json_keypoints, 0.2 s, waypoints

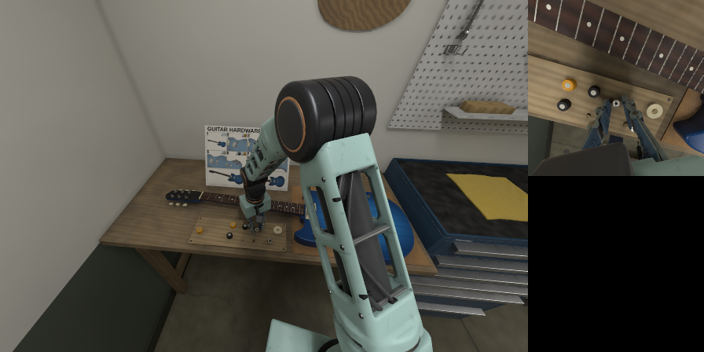R 397 293 34, 0 0 -100, 66 -75 1, 26. Base. Head 15 42. Camera 1 157 687, 72 19 -67, 26 -97 0
{"arm": {"points": [396.2, 293.4, 153.6, 381.4, 310.4, 33.5, 411.9, 275.5, 33.7]}, "base": [0.0, 0.0, 0.000], "head": [0.262, 0.733]}

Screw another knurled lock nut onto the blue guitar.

{"arm": {"points": [396.2, 293.5, 153.5, 386.7, 304.4, 33.4, 406.7, 281.6, 33.5]}, "base": [-0.2, -0.1, 0.000]}
